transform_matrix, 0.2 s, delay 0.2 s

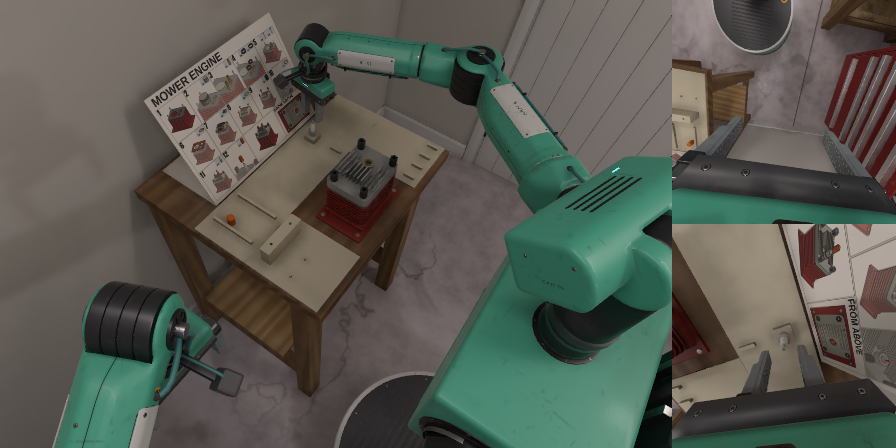R 738 -412 95, 0 1 -100, 99 -16 0, 36. L 420 298 330, 0 0 -100, 0 100 0, 110. Base. Camera 181 337 971, 29 -47 -83, -82 -58 4
right matrix: 0.163 0.987 -0.001 0.738 0.987 -0.163 0.006 -0.412 0.006 -0.002 -1.000 0.095; gripper: 0.036
left matrix: -1.000 0.000 -0.001 0.420 0.000 1.000 0.001 0.298 0.001 0.001 -1.000 0.330; gripper: 0.110
base: 0.000 0.000 0.000

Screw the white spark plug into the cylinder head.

right matrix: 0.165 0.986 0.000 0.739 0.986 -0.165 0.006 -0.411 0.006 -0.001 -1.000 0.072
left matrix: -1.000 0.000 -0.001 0.420 0.000 1.000 0.001 0.298 0.001 0.001 -1.000 0.329
